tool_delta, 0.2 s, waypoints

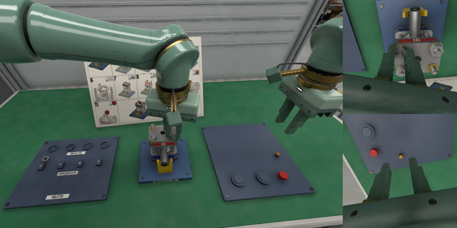R 294 288 284, 0 100 0, -8 0 100, 30. L 5 314 275, 2 100 0, -98 2 22, 16. Base. Camera 429, 0 67 75, 100 0 0

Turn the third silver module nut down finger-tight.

R500500500500500500500 L501501499500500506494 B500500500
